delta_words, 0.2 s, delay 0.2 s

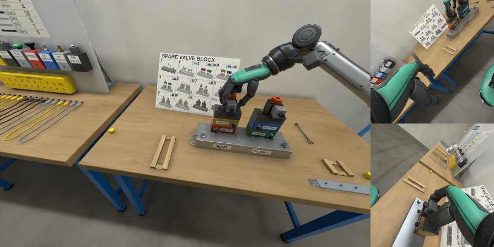R 164 228 367, -11 99 -4, -97 -10 20, 21, tips 14 33 122, 25 69 126, 7 70 125, -10 43 56, -22 42 51. L -347 128 47, 0 100 -1, -40 -1 -91, 55, tips 15 -12 124, 24 -81 125, 6 -82 126, -9 -40 66, -22 -39 59. Base. Camera 429, 2 65 76, 100 -2 0

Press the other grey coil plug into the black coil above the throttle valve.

R right 1 down 17 away 1 tipnear 1 close 15t505530487i497480493m498480492r500499500l500500500 L away 2 tipaway 0t500500500i500499500m500500500r500500499l500500500 B500500500
